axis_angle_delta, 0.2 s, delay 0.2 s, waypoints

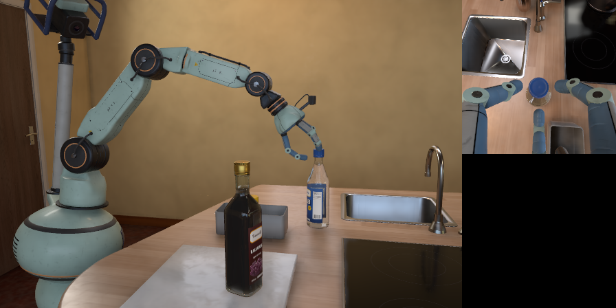R 541 -473 1146, 47 -42 -77, -86 -40 -31, 52, tips 0 -35 146, 30 17 146, -29 17 145. Camera -232 -1350 1320, 48 86 -16, 87 -49 -2

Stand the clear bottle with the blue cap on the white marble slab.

position: 0.6 -0.4 -0.9; rotation: -0.36 -0.63 0.68 0.2; gripper: 5.3; thumb: 0.0 0.0 0.1; index: 0.0 0.1 0.1; middle: -0.1 0.1 0.1
